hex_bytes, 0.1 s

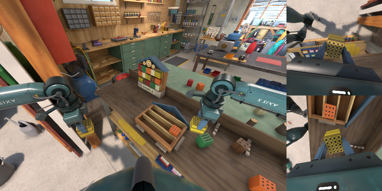R 265 398 282, -1 100 0, 34 0 94, 47. L -271 396 263, 0 100 0, -43 0 90, 47. Base. Head 0 40. Camera 586, 0 64 77, 100 0 0

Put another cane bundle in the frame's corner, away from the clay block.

8AA86181C8018108D5A84800800800800800800A97800800800800800
